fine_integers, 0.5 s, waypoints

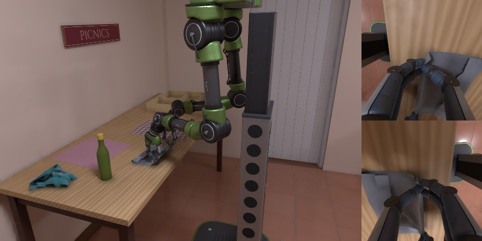R 385 -96 42, -7 0 -100, -100 -1 7, 0, tips 0 -6 145, 12 4 147, -12 4 147. L 391 98 40, -7 0 -100, 100 0 -7, 0, tips 0 7 146, 12 -3 147, -12 -3 147. Base. Camera -222 1261 726, 35 -87 -34, -93 -36 -3
38486,-9648,4158,21949,-21768,-678,0,0,-562,14489,1151,431,14662,-1152,365,14653,39130,9781,4032,-21828,-21900,692,0,0,686,14565,1152,-304,14676,-1151,-347,14688,0,0,0

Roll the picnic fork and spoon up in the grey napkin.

41157,-9466,6542,21337,-21173,-1854,0,0,934,13783,1151,-741,14137,-1152,-739,14131,41858,9714,6544,-21255,-21331,1893,58,0,-891,13778,1151,937,14092,-1151,891,14106,-13,3,1
